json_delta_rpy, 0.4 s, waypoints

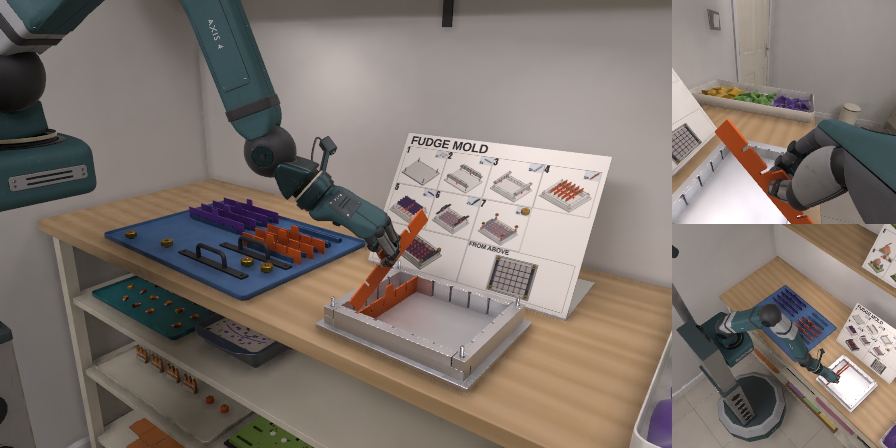R 372 -501 997, 56 -9 -82, -15 -99 0, 0, tips 15 40 124, 23 54 125, 5 53 125. Base. Camera -267 -925 1309, 73 60 -33, 63 -77 0

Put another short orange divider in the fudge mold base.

{"arm": {"position": {"x": -0.4, "y": -0.6, "z": -17.3}, "rotation": {"roll": -4.7, "pitch": 0.3, "yaw": 2.0}, "thumb": {"thumb_x": 1.9, "thumb_y": 11.3, "thumb_z": -4.2}, "index": {"index_x": -0.1, "index_y": -5.1, "index_z": -1.8}, "middle": {"middle_x": -0.2, "middle_y": -6.6, "middle_z": -3.6}}, "base": {"forward": 0.1, "left": 0.0, "turn_left": 0.0}}
